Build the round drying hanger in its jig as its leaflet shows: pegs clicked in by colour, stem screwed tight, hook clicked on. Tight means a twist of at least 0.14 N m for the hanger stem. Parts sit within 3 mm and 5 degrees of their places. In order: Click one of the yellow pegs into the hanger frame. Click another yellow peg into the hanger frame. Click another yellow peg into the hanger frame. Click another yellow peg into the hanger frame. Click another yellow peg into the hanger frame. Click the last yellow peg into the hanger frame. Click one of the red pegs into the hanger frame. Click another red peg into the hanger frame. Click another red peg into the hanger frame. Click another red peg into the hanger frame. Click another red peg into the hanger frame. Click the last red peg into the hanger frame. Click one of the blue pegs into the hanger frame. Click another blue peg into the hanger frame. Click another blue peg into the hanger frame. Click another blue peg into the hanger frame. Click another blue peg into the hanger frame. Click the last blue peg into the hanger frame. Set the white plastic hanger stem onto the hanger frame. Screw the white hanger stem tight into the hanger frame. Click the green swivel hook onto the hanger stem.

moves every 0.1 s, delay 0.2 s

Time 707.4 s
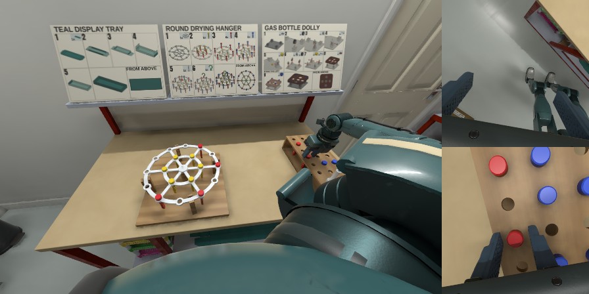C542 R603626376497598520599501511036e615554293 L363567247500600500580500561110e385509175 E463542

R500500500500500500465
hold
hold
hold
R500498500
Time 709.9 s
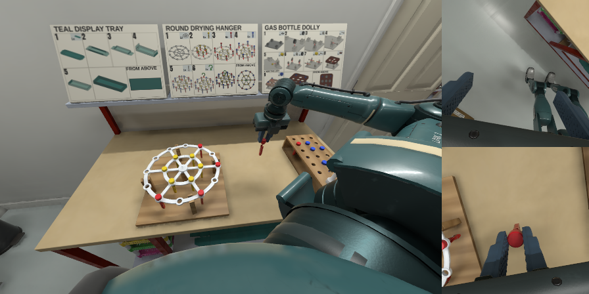C542 R540596368497598521599501511021e604543317 L363567247500600500580500561110e385509175 E463542

R446499493e460484533
R446499494
R445500494
R444501493
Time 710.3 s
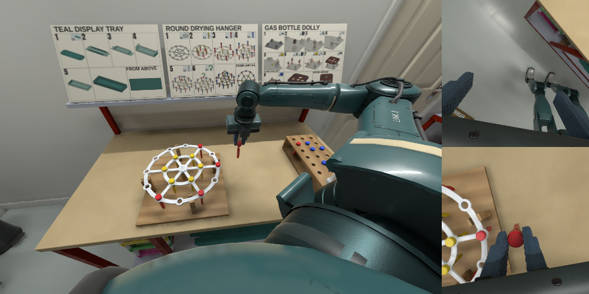C542 R515596365497598520599501511021e588537333 L363567247500600500580500561110e385509175 E463542

R443501491
R442501490
R442502490e443492512
R442501491
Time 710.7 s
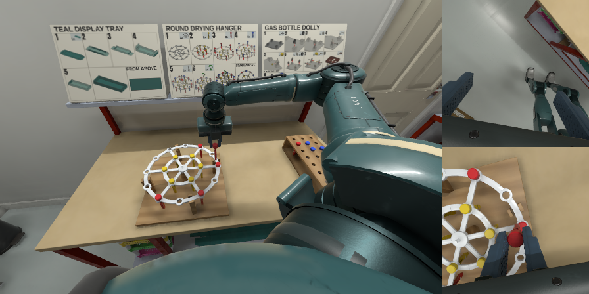C542 R491596362497598520599501511021e566533344 L363567247500600500580500561110e385509175 E463542

R443500492
R445500493
R445499493
R445498494
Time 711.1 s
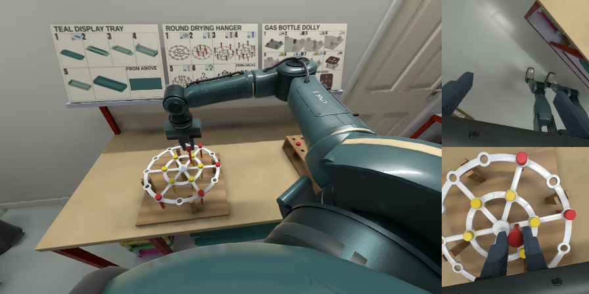C542 R466597358497598520599500511021e541531348 L363567247500600500580500561110e385509175 E463542

R444499494e445502486
R444501495e444502481
R449503495
R458505495
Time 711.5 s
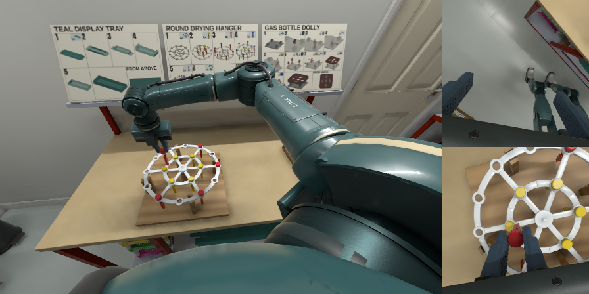C542 R442597355497598520599501511021e518532344 L363567247500600500580500561110e385509175 E463542

R473509498
R488512500
R497508502
hold
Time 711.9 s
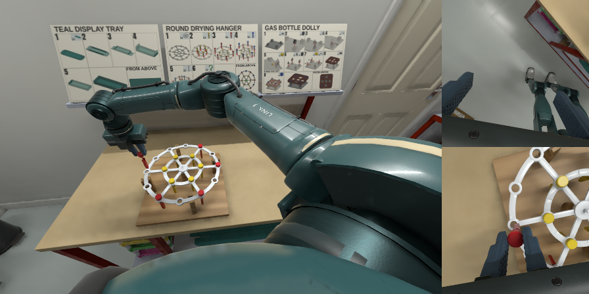C542 R424599353497598520599501511021e500536336 L363567247500600500580500561110e385510175 E463542

R500500501
hold
R500501500
R500502498
R500503497
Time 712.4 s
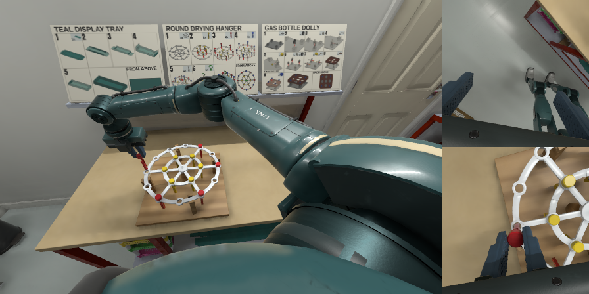C542 R423601353497598520599501511021e499537335 L363567247500600500580500561110e385510175 E463542

R500506497
R500510499
R500519499
R500525499
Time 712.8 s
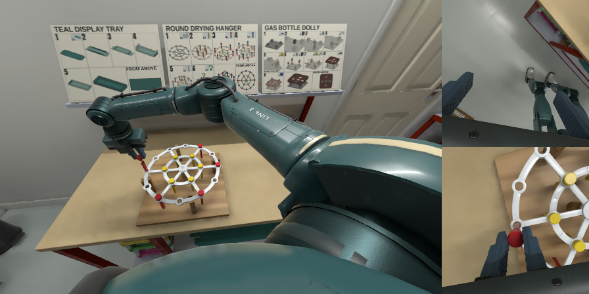C542 R423602352497598520599501511021e498538335 L363567247500600500580500561110e385510175 E463542

R500528500
R500527501
R501526500
R501526500e496510497
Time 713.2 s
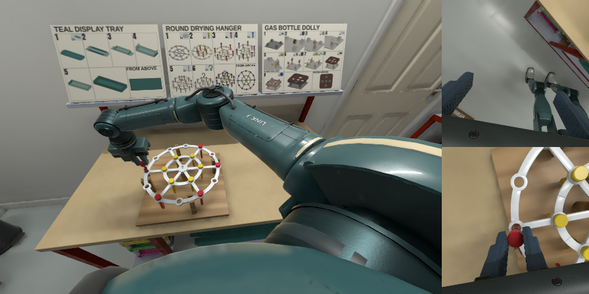C542 R423612352497598521599501511021e498543335 L363567247500600500580500561110e385510175 E463542

R500524499
R500521499
R500517498
R501514498
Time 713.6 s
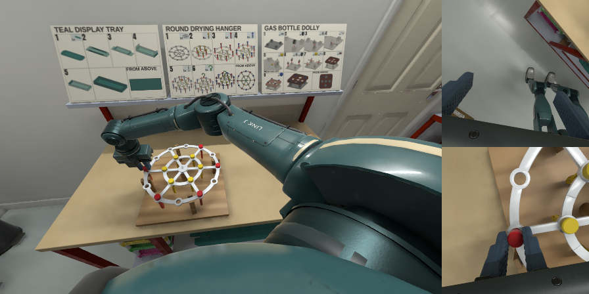C542 R422619353496598521599501511021e496547334 L363567247500600500580500561110e385510176 E463542

hold
R501509498
R501503497
R500497497
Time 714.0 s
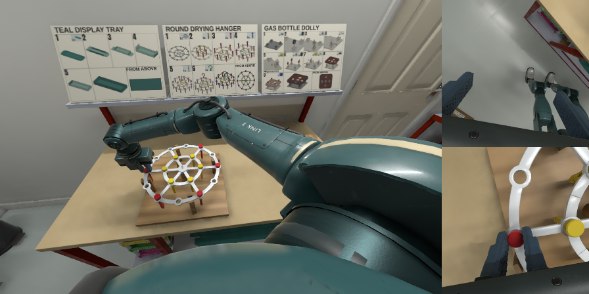C542 R422622353496598522599501511021e496548334 L363567247500600500580500561110e385510176 E463542

R500496497
hold
hold
hold
